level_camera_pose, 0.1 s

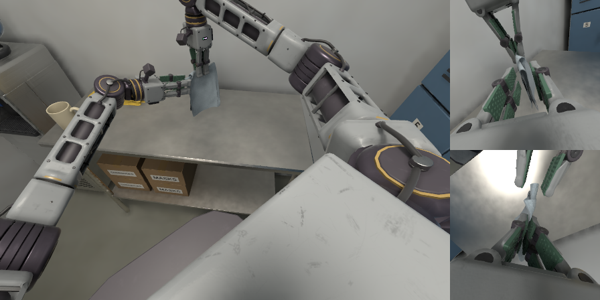R -85 348 659, 1 100 -1, -62 1 78, 3. L -148 369 601, 76 25 60, 62 1 -78, 30. Camera 1371, 0 77 63, 100 0 0
R479587415501600499438501578003 L463592400576525560562501422030

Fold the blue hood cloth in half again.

R479587415501600499438501578000 L463592400576525560562501422000
